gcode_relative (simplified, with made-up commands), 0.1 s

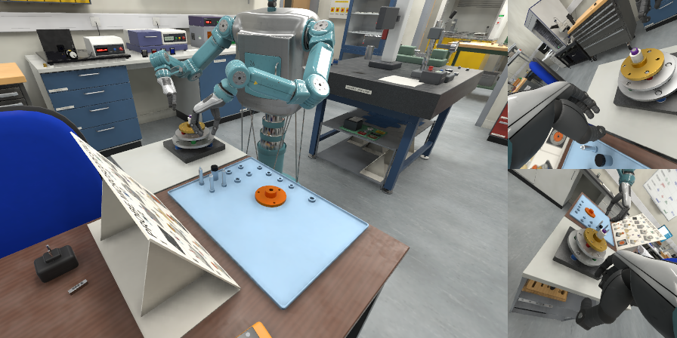R 461 -260 114, 0 1 -100, 53 85 0, 30, tips 16 16 107, 16 78 108, 6 44 74. L 599 89 151, 0 0 -100, -63 78 0, 25, tips 15 -27 124, 24 -67 125, 6 -67 125. Base. Camera 1172 682 514, -70 -48 -53, -58 81 3

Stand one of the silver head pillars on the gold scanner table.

T1 G91 G1 X0.0 Y0.0 Z0.0 A0.0 B0.0 C0.0 S29.8
T2 G91 G1 X6.9 Y15.7 Z-5.3 A0.0 B-0.2 C-1.1 S24.8
